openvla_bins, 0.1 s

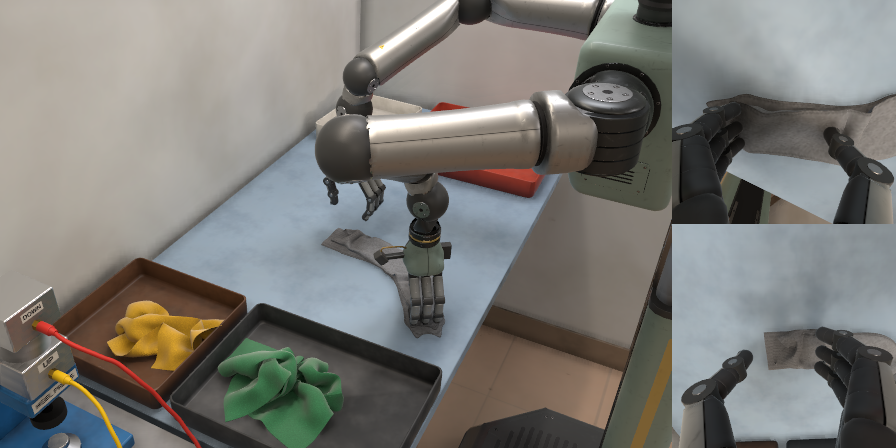R 37 -46 1577, 0 82 57, 88 27 -39, 73, tips 0 -46 145, 23 44 146, 0 44 146, -23 44 147. L 166 150 1400, 0 83 56, -12 -56 82, 94, tips 0 56 144, 23 -56 146, 0 -56 146, -23 -55 146. Base. Camera 933, 0 -83 -56

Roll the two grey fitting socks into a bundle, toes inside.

128 128 128 128 128 128 147 128 128 128 128 128 128 128 128 128 128 128 128 128 128 128 128 128 128 115 128 116 126 128 134 128 128 135 128 128 135 128 128 128 128
